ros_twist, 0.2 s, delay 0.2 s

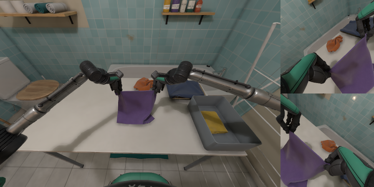R 514 -86 187, -3 17 -99, 97 26 1, 0, tips 15 43 124, 22 51 126, 4 47 126, -12 47 122, -28 49 109. L 513 118 188, -4 -14 -99, -98 22 1, 0, tips 13 -38 124, 22 -48 125, 5 -48 126, -12 -47 122, -28 -48 109. Base. Head 0 41. Camera 110 0 573, 71 0 -70, 0 -100 0

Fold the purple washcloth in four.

right_twist: {linear: {x: 0.053, y: 0.000, z: -0.051}, angular: {x: 0.00, y: 0.00, z: 0.00}}
right_gripper: {position: 0.000}
right_thumb: {thumb_x: 0.000, thumb_y: 0.000, thumb_z: 0.000}
right_index: {index_x: 0.000, index_y: 0.000, index_z: 0.000}
right_middle: {middle_x: 0.000, middle_y: 0.000, middle_z: 0.000}
right_ring: {ring_x: 0.000, ring_y: 0.000, ring_z: 0.000}
right_little: {little_x: 0.000, little_y: 0.000, little_z: 0.000}
left_twist: {linear: {x: 0.055, y: 0.000, z: -0.055}, angular: {x: 0.00, y: 0.00, z: 0.00}}
left_gripper: {position: 0.000}
left_thumb: {thumb_x: 0.000, thumb_y: 0.000, thumb_z: 0.000}
left_index: {index_x: 0.000, index_y: 0.000, index_z: 0.000}
left_middle: {middle_x: 0.000, middle_y: 0.000, middle_z: 0.000}
left_ring: {ring_x: 0.000, ring_y: 0.000, ring_z: 0.000}
left_little: {little_x: 0.000, little_y: 0.000, little_z: 0.000}
cmd_vel: {linear: {x: 0.000, y: 0.000}, angular: {z: 0.00}}
head: {pan: 0.00, tilt: 0.00}
